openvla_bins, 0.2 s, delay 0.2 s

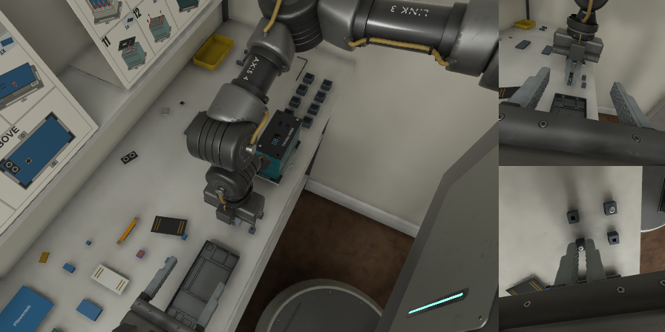R -32 114 755, -3 51 86, 89 40 -21, 11. L -93 188 586, 45 -68 58, 89 40 -22, 84. Base. Camera 1585, 2 -51 -86

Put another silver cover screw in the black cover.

128 128 127 128 128 128 0 128 128 128 128 128 128 194 128 128 128
